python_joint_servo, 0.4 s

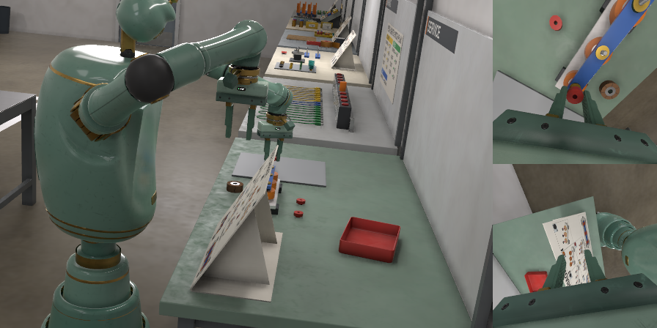R joints 139 52 -103 113 -101 123 -70, 384 -237 378, 0 0 -100, -100 4 0, 36. L joints 114 71 -123 93 121 -88 156, 453 464 123, 0 0 -100, -94 -35 0, 29. Torso joints 348. Base. Camera 489 -1731 769, -5 95 -30, 99 8 9
right.servo_j([2.422, 0.911, -1.805, 1.978, -1.763, 2.140, -1.218])
right.gripper.move(0.036)
left.servo_j([1.990, 1.244, -2.144, 1.625, 2.106, -1.532, 2.715])
left.gripper.move(0.029)
torso.move(0.348)
base.move(0.000, 0.000, 0.000)

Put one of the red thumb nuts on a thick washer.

left.servo_j([1.979, 1.246, -2.145, 1.625, 2.096, -1.518, 2.708])
left.gripper.move(0.019)
